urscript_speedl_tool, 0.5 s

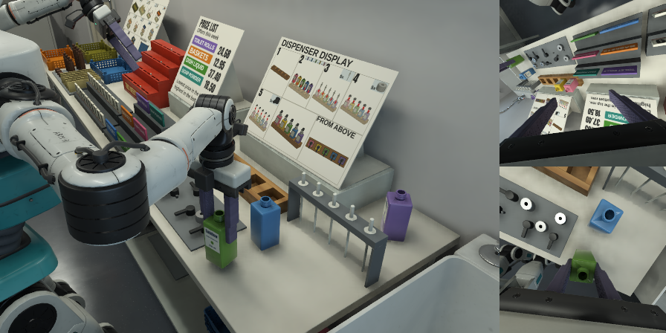R -63 532 641, 0 100 0, 78 0 -63, 49. L -356 355 1237, 59 77 -22, -32 48 81, 128. Base. Camera 1445, 0 51 86, 100 0 0

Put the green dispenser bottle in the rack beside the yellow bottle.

speedl(in_tool([0.050, -0.035, -0.113, 0.01, 0.00, 0.04]), a=5) # right
rq_move(177) # right
speedl(in_tool([0.000, 0.000, 0.000, 0.00, 0.00, 0.00]), a=5) # left
rq_move(0) # left
set_base([0.000, 0.000, 0.000])
